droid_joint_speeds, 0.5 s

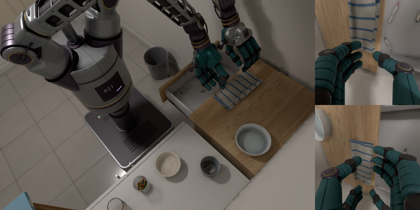R joints -58 75 0 90 -69 36 -62, 528 432 225, 47 2 -88, -88 1 -47, 36, tips 0 -33 232, 37 31 234, 0 30 235, -37 31 235. L joints 95 48 54 116 77 -19 -151, 539 629 223, 49 0 -87, -87 0 -49, 34, tips 0 33 232, 37 -31 235, 0 -30 235, -37 -30 235. Torso joints 180. Camera 924 -135 1220, -46 22 -86, 65 74 -15

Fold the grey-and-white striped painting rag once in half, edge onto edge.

[0.59, 0.13, 0.50, -0.50, 0.52, 0.40, -1.04, 0.82, 0.000, 0.000, 0.000, 0.000, 0.000, 0.000, 0.000, 0.000, 0.000, 0.000, 0.000, 0.000, -0.45, 0.10, -0.02, -0.43, 0.74, -0.75, -0.49, 0.83, 0.000, 0.000, 0.000, 0.000, 0.000, 0.000, 0.000, 0.000, 0.000, 0.000, 0.000, 0.000, -0.002]
